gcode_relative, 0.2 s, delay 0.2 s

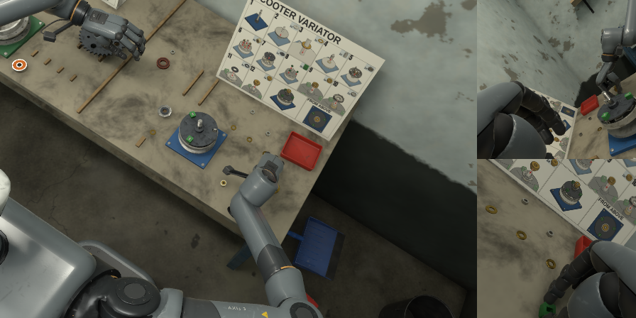R 588 -272 22, 5 0 -100, 100 -1 5, 3, tips 16 31 124, 24 57 126, 6 45 63, -14 43 57. L 599 190 186, 16 -51 -84, -25 81 -54, 31, tips 17 -23 123, 26 -70 124, 6 -71 125, -15 -71 121. Base. Camera 103 -277 1106, 41 7 -91, 52 -84 17

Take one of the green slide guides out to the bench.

T1 G91 G1 X0.0 Y0.0 Z0.0 A0.0 B0.0 C0.0 S7.7
T1 M100 (thumb) -0.3 -2.5 0.1
T1 M100 (index) 0.1 1.1 0.2
T2 G91 G1 X0.0 Y0.0 Z0.0 A0.0 B0.0 C0.0 S30.7
